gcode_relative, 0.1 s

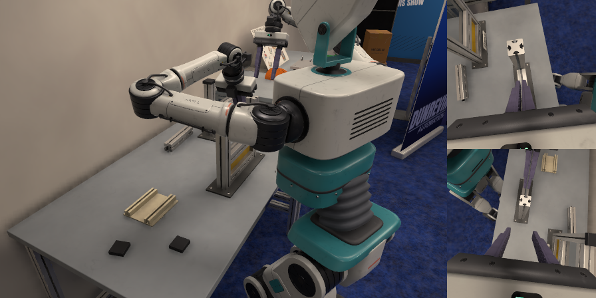R 480 -158 322, -15 32 -93, 90 43 0, 60. L 392 28 231, 18 -36 -91, -90 -43 0, 4. Base. Camera -417 710 682, 70 -52 -49, -60 -80 -1

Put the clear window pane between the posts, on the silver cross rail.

T2 G91 G1 X0.1 Y0.0 Z-5.6 A0.0 B0.0 C0.0 S0.2
